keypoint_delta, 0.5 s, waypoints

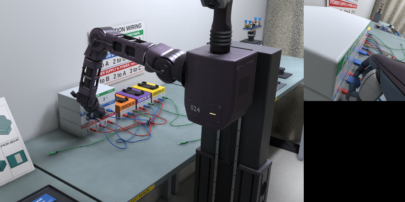R -262 711 1577, -32 90 28, 64 -1 77, 5, tips 14 26 91, 15 50 92, 6 38 53, -8 36 47, -18 35 43. Base. Camera 1642, 0 37 93, 100 -1 0

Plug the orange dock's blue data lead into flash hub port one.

R497500507497498498490500490t505523485i505478483m500500500r500500500l500500501 B500500500
